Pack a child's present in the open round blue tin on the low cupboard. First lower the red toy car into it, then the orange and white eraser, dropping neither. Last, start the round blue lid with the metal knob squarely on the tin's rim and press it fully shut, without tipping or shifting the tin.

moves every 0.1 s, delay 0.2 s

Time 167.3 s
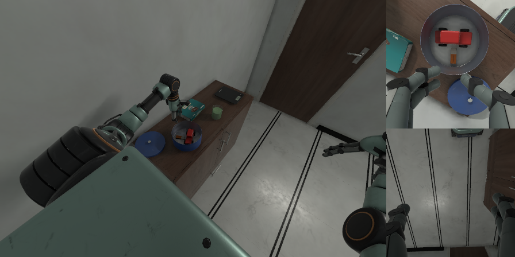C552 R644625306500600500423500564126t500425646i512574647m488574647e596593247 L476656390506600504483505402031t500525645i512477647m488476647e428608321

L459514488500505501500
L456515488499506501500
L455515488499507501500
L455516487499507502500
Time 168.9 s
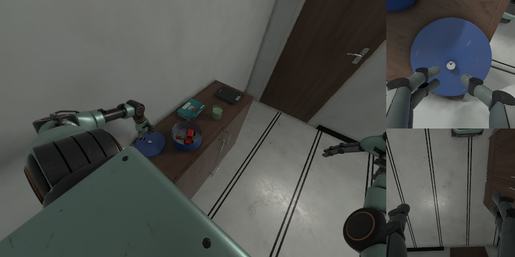C552 R645625306500600500423500564126t500425646i512574647m488574647e597593247 L429684377500600500459501409031t500525645i512477647m488476647e401589311

hold
L500510498500501501500
L500521497
L501528497
L500527498
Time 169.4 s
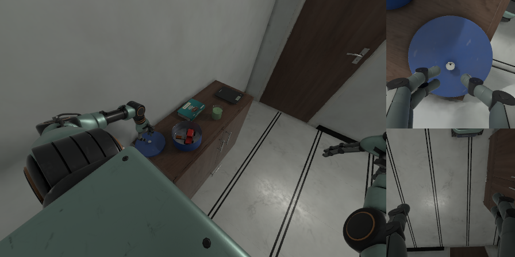C552 R645625306500600500423500564126t500425646i512574647m488574647e597593248 L429689377500600500458500409031t500525645i512477647m488476647e403595309

L500522498
L500516498
L500507498
L500501498500500500500
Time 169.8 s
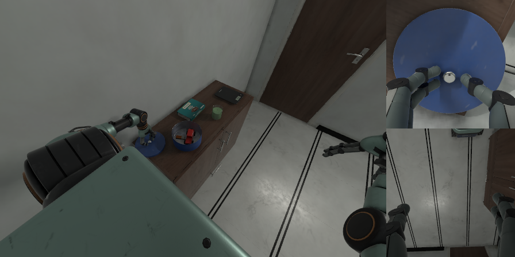C552 R645625306500600500423500564126t500425646i512574647m488574647e597593247 L429699377500600500458500409031t500525645i512477646m488476646e410605307

hold
hold
Lt500496500i500503500m500504500
Li500504500
Lt500495500m500505500
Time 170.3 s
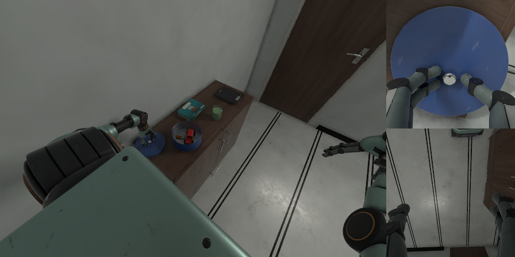C552 R645625306500600500423500564126t500425646i512574647m488574647e597593248 L429699377500600500458500409031t500525645i512477646m488476646e410605308

L500500498t500495500i500504500m500505500
Lt500495500i500504500m500505500
Lt500494500i500504500m500505500
Li500504500m500505500
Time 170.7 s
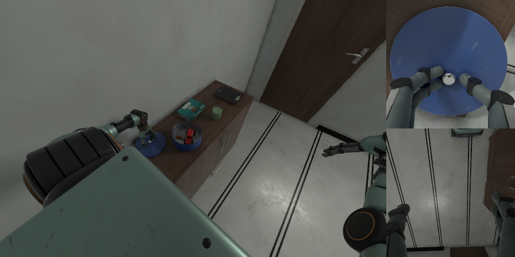C552 R645625306500600500423500564126t500425646i512574647m488574647e597593248 L428699377499600500458499409024t500522646i512481646m488481647e410605308

Lt500493499i500499500m500505500
Lt500493499i500499500m500499500
Lt500493499m500499500
Lt500494500
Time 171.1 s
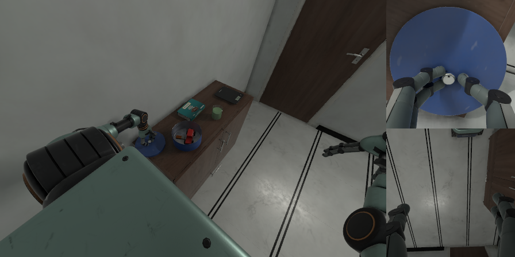C552 R645625306500600500423500564126t500425646i512574647m488574647e597593248 L428699377499600500458499409017t500518646i512483647m488485647e410605308

Lt500494500m500499500
Lt500494500
L501500500t500493499
Lt500492499
